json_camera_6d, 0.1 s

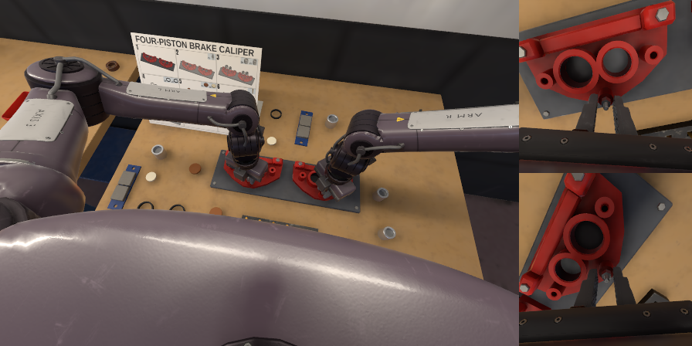R 201 55 668, 0 43 90, 46 80 -38, 21. L -35 16 687, 0 43 90, 87 44 -21, 21. Base. Camera 690, 0 -43 -90
{"right": {"position": [0.201, 0.055, 0.668], "rotation": [0.888, -0.416, 0.194, 0.459, 0.804, -0.379], "gripper": 0.021}, "left": {"position": [-0.035, 0.016, 0.687], "rotation": [0.484, -0.791, 0.373, 0.875, 0.438, -0.207], "gripper": 0.021}, "base": [0.000, 0.000, 0.000]}

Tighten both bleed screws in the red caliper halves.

{"right": {"position": [0.201, 0.055, 0.668], "rotation": [0.887, -0.418, 0.195, 0.461, 0.803, -0.379], "gripper": 0.000}, "left": {"position": [-0.036, 0.016, 0.687], "rotation": [0.486, -0.791, 0.372, 0.874, 0.439, -0.207], "gripper": 0.001}, "base": [0.000, 0.000, 0.000]}
